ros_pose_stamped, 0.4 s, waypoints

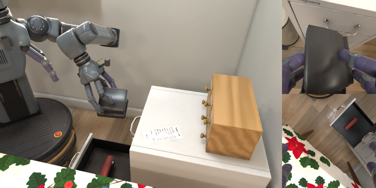R 610 91 668, 0 0 -100, 0 100 0, 151, tips 22 -87 176, 22 87 176, -22 87 176, -22 -87 176. L 572 367 456, 43 31 -85, 75 -65 14, 28, tips 22 27 172, 22 -21 172, -22 -55 176, -22 55 176. Camera 1248 102 1048, -67 41 -62, 52 85 0
right_pose: {position: {x: 0.6101, y: 0.0915, z: 0.6683}, orientation: {x: 0.000, y: -1.000, z: 0.000, w: 0.000}}
right_gripper: {position: 0.1513}
right_thumb: {thumb_x: 0.0221, thumb_y: -0.0874, thumb_z: 0.1760}
right_index: {index_x: 0.0221, index_y: 0.0872, index_z: 0.1761}
right_middle: {middle_x: -0.0221, middle_y: 0.0872, middle_z: 0.1761}
right_ring: {ring_x: -0.0221, ring_y: -0.0872, ring_z: 0.1761}
left_pose: {position: {x: 0.5718, y: 0.3675, z: 0.4562}, orientation: {x: -0.867, y: -0.415, z: -0.271, w: 0.047}}
left_gripper: {position: 0.0280}
left_thumb: {thumb_x: 0.0223, thumb_y: 0.0265, thumb_z: 0.1724}
left_index: {index_x: 0.0221, index_y: -0.0207, index_z: 0.1718}
left_middle: {middle_x: -0.0221, middle_y: -0.0553, middle_z: 0.1756}
left_ring: {ring_x: -0.0221, ring_y: 0.0551, ring_z: 0.1763}

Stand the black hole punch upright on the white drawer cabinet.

right_pose: {position: {x: 0.6099, y: 0.0913, z: 0.6685}, orientation: {x: 0.000, y: -1.000, z: 0.000, w: 0.000}}
left_pose: {position: {x: 0.6194, y: 0.4418, z: 0.5377}, orientation: {x: -0.863, y: -0.416, z: -0.283, w: 0.047}}
left_gripper: {position: 0.0133}
left_thumb: {thumb_x: 0.0221, thumb_y: 0.0123, thumb_z: 0.1670}
left_index: {index_x: 0.0231, index_y: 0.0024, index_z: 0.1638}
left_middle: {middle_x: -0.0221, middle_y: -0.0132, middle_z: 0.1686}
left_ring: {ring_x: -0.0221, ring_y: 0.0066, ring_z: 0.1643}
